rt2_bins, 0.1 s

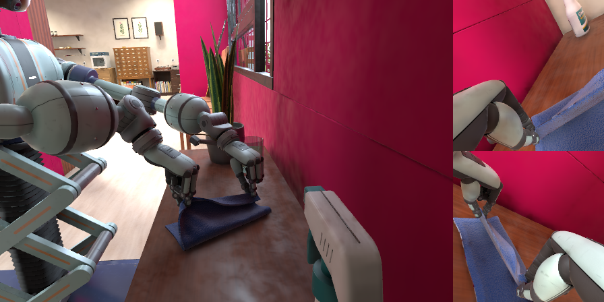R 540 -270 682, 1 0 -100, 94 -34 1, 0, tips 17 36 125, 16 53 126, 7 45 63, -10 43 56. L 699 -165 645, 16 -20 -97, -65 72 -25, 0, tips 17 -39 126, 16 -55 126, 6 -45 63, -10 -43 56. Camera 616 -838 974, 3 95 -31, 100 -5 -4

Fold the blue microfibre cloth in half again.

0 126 131 125 127 128 132 255 128 128 128 128 128 128 128 128 128 128 128 128 128 128 128 127 129 126 255 128 128 128 128 128 128 128 128 128 128 128 128
